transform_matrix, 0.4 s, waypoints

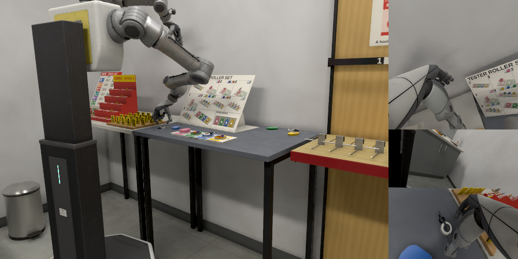R 516 -36 878, 0 0 -100, -43 90 0, 26, tips 15 21 123, 17 80 124, 7 47 80, -11 43 71. L 675 -40 1347, 0 0 -100, -100 0 0, 104, tips 9 10 133, 25 -112 135, 7 -113 135, -11 -113 131. Base. Camera -953 -1142 1196, 84 51 -19, 51 -86 -3
right matrix: -0.904 -0.428 0.003 0.516 -0.428 0.904 -0.004 -0.036 -0.001 -0.005 -1.000 0.878; gripper: 0.026; thumb: 0.015 0.021 0.123; index: 0.017 0.080 0.124; middle: 0.007 0.047 0.080; ring: -0.011 0.043 0.071
left matrix: 0.000 -1.000 -0.002 0.675 -1.000 0.000 0.002 -0.040 -0.002 0.002 -1.000 1.347; gripper: 0.104; thumb: 0.009 0.010 0.133; index: 0.025 -0.112 0.135; middle: 0.007 -0.113 0.135; ring: -0.011 -0.113 0.131
base: 0.000 0.000 0.000

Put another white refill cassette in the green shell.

right matrix: -0.904 -0.428 0.003 0.508 -0.428 0.904 -0.004 -0.042 -0.001 -0.005 -1.000 0.860
left matrix: 0.001 -1.000 -0.001 0.674 -1.000 -0.001 0.002 -0.040 -0.002 0.001 -1.000 1.347
